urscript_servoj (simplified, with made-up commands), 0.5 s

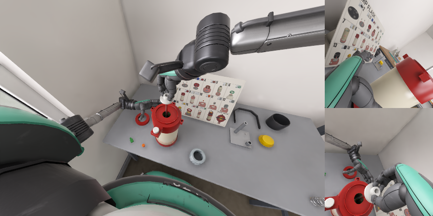R joints 122 23 -104 120 78 -51 61, 363 103 1075, 0 2 -100, 68 73 2, 14, tips 15 30 124, 25 60 126, 6 58 125, -11 43 56, -22 41 51. L joints 30 36 -37 49 142 -89 -28, 418 191 855, -56 -83 1, -83 56 -1, 96, tips 15 36 106, 21 -130 107, 4 -130 108, -13 -130 105, -30 -123 85. Torso joints 296. Base. Head 19 48. Camera 105 26 1344, 58 22 -79, 32 -95 -2
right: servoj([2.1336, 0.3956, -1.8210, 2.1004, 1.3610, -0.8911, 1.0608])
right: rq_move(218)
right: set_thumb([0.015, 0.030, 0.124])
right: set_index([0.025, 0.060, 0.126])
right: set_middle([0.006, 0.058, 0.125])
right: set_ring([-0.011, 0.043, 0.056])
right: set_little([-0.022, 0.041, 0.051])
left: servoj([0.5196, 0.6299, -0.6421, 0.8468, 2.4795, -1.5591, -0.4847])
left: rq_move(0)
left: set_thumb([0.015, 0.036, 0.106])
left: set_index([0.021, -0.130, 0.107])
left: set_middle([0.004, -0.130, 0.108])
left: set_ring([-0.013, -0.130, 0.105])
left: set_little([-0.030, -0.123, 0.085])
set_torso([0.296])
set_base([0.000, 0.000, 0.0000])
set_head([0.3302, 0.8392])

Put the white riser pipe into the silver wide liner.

right: servoj([2.0243, 0.3566, -1.9283, 2.1179, 1.1180, -0.8405, 1.2037])
right: rq_move(255)
right: set_thumb([0.018, 0.052, 0.116])
right: set_index([0.021, 0.045, 0.121])
right: set_middle([0.006, 0.050, 0.122])
right: set_little([-0.022, 0.041, 0.052])
left: servoj([0.5188, 0.6311, -0.6415, 0.8494, 2.4802, -1.5585, -0.4836])
left: set_little([-0.031, -0.125, 0.083])
set_base([0.000, 0.000, -0.0002])
